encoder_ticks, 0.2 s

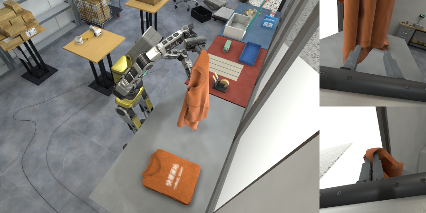R joints 150 -14 -116 44 -116 100 71, 505 -66 756, 70 -71 0, -71 -70 0, 3. L joints 64 47 -94 90 6 39 -122, 471 45 185, 15 -99 -5, -99 -15 0, 49. Torso joints 431. Base. Camera 653 -903 1391, -25 55 -80, 90 43 1
3751,1889,732,2544,728,3188,2853,3,2781,2588,984,3067,2116,2495,656,49,431,0,0,2048

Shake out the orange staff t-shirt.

3751,1889,731,2544,727,3187,2854,5,2771,2585,993,3067,2124,2485,648,49,431,0,0,2048
